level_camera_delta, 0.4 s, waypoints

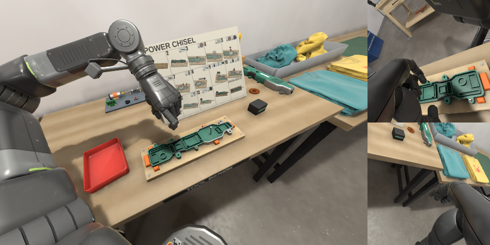R 409 174 -35, 0 100 0, 23 0 97, 96, tips 15 -12 123, 21 106 124, 4 106 125, -13 107 122, -28 104 102. L -80 263 260, 0 100 0, -68 0 73, 27, tips 17 -18 107, 16 -77 109, 6 -43 75, -10 -40 66, -22 -39 59. Base. Head 29 35. Camera 378, -7 71 70, 100 10 0

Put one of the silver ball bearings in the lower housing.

R500500500 L452492504500458500492t500497499i500507499m500500501r500499500l500500500 B500500500
